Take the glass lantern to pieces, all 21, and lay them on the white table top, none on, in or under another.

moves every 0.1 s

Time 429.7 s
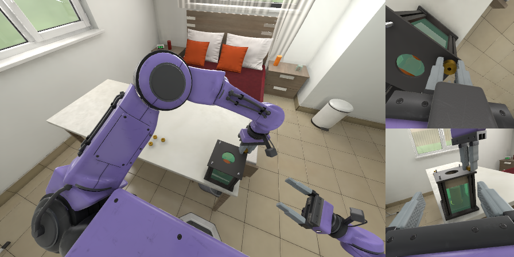C550 R580623283422496563563500578094e615591172 L556626325499600500600501505029e485531307

hold
hold
hold
hold
Le492509514
Le485519527
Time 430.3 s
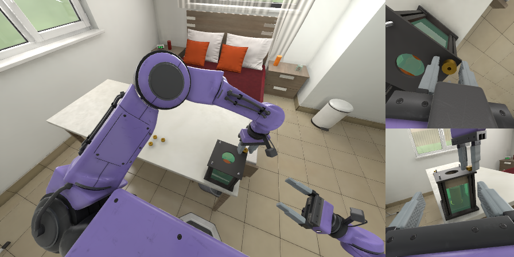C550 R580623283422496563563500578094e615591173 L556626325499600500600501505037e485532308

L500500500e481527534
Le482532533
Le484537531
Le485540528
Le487543524
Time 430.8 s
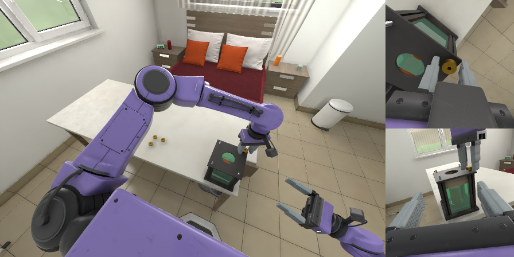C550 R580624283423497563563500578094e615591172 L556626324499600500600501505037e477547322

Le490544519
Le493533512
L500500501
hold
hold
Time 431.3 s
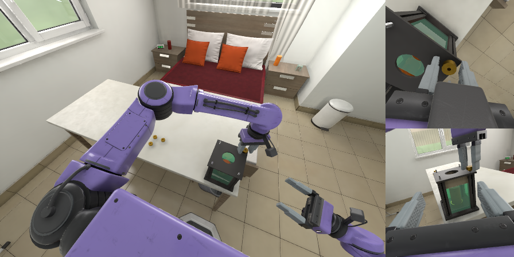C550 R580623283422497563563500578094e615591172 L557626325499600500600501505037e474559327

hold
hold
L499500500500509500500
L499500500500532500500
L500500499500554500500
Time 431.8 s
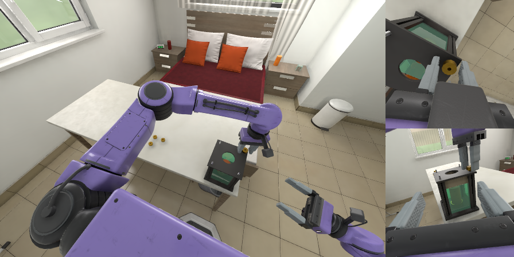C550 R580623283422496563563500578094e615591172 L556626325499600500598501482037e474559327

L500500499499567500500
L500500500499571500500
L499500500499572500500
L499500500500572500500
L500500500500571500500
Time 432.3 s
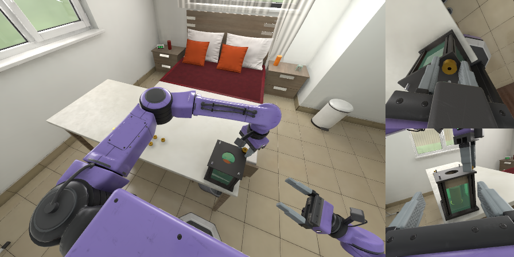C550 R580623283422497563563500578094e615591172 L556626324499600500528500404037e473565329

L500500500500571500500
L500501500500571501500
L500501500500571501500
L500500500500571500500
L500500500499571500500
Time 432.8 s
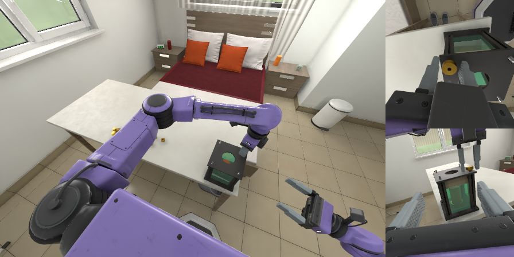C550 R580623283422497563563500578094e615591172 L557626324499600500426500433037e473571329

L500500500499572500500
L500500500500563500500
L500500500500539500500
L500500500500517500500
hold
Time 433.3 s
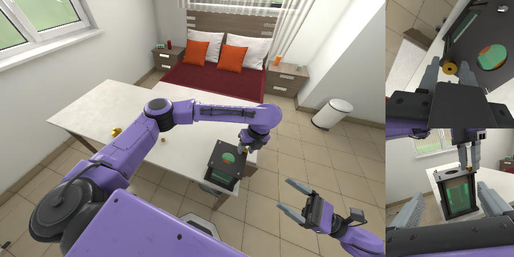C550 R580623283422497563563500578094e615591172 L557626324499600500400499495037e473575329

L499500500
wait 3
L500500500500500500497
L500500500500500500497
L500500500500500500497
L500500500500500500497
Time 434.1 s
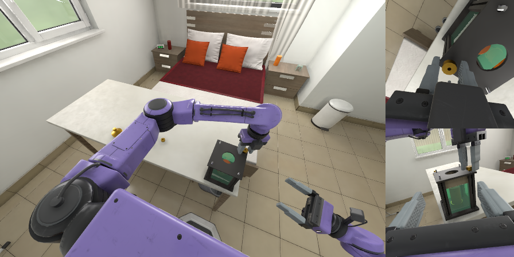C550 R580623283422496563563500578094e615591172 L556626324499600500400499495036e473575329

L500500500500500500497
L500500500500500500497
L500500500500500500497
L500499500500500500497
L500499500500500500497
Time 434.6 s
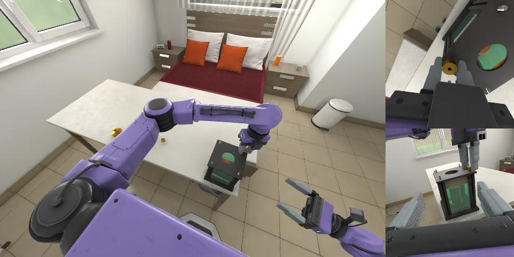C550 R580623283422497563563500578094e615591172 L557626324499600500400499495027e473575329

L499500500500500500497
L499500500500500500497
L500500500500500500497
L500500500500500500497
hold
L500500500500500500497
L500500500500500500497
L500500500500500500497
L500500500500500500497
L500500500500500500497
L500500500500500500497
L500500500500500500497
L500500500500500500497
L500500500500500500497
L500500500500500500497
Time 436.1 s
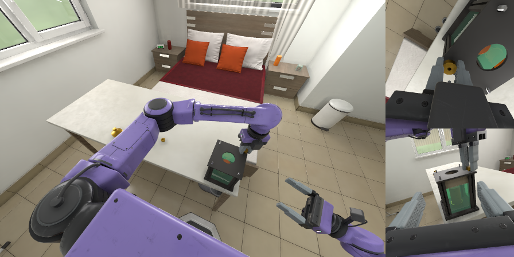C550 R580623283422497563563500578094e615591172 L557626324499600500400499495023e473575329

L500500500500491500497
L500500500500470500497
L500500500501449500497
L500500500501437500497
L500500500501434500500
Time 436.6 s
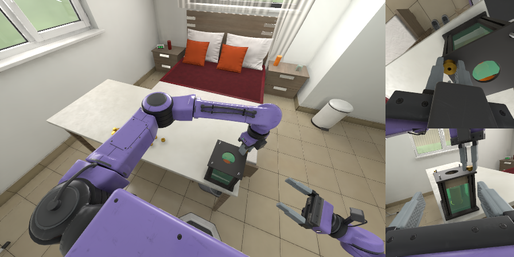C550 R580623283422497563563500578094e615591172 L557626325499600500416500446023e473568329

L500500500501433500500
L500500500501433500500
L500500500501433500500
L500500500500434500500
L500500500500434499500
